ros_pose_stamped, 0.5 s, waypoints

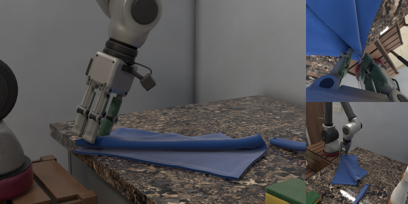R 216 -281 41, 7 37 -93, -53 80 28, 32. Camera -669 65 308, 86 -46 -22, -48 -88 -1
pose: {position: {x: 0.2161, y: -0.2811, z: 0.0410}, orientation: {x: -0.264, y: 0.946, z: 0.170, w: 0.087}}
gripper: {position: 0.0319}

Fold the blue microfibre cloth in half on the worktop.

pose: {position: {x: 0.2056, y: -0.3159, z: 0.0863}, orientation: {x: -0.340, y: 0.928, z: 0.136, w: 0.070}}
gripper: {position: 0.0358}
